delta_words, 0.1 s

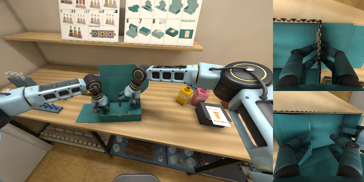R -57 421 344, -37 93 -2, -93 -37 -5, 57, tips 18 -36 131, 19 37 131, -19 37 131, -19 -36 131. L -205 482 335, -1 100 1, -100 -1 -6, 0, tips 19 6 130, 19 -6 130, -19 -3 130, -19 9 130. Base. Head 0 43. Camera 498, 0 68 73, 100 0 0

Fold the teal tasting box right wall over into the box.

R left 1 down 17 away 2 tipright 13 open 1t501499500i500501500m500500500r500499500 L down 14 tipaway 0t500471479i500540464m500538464r500459465
